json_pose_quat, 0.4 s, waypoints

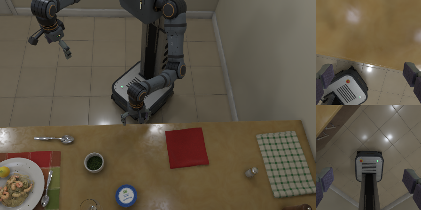R 606 27 372, 0 0 -100, 0 -100 0, 106. L 530 404 77, 14 12 -98, 86 -51 6, 106. Camera 918 759 1295, -39 -24 -89, -66 75 8
{"right": {"position": [0.606, 0.027, 0.372], "rotation": [0.001, 1.000, 0.000, -0.001], "gripper": 0.106}, "left": {"position": [0.530, 0.404, 0.077], "rotation": [0.018, -0.864, -0.495, -0.092], "gripper": 0.106}}

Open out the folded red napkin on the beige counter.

{"left": {"position": [0.446, 0.508, 0.069], "rotation": [0.049, -0.719, -0.684, -0.113]}}
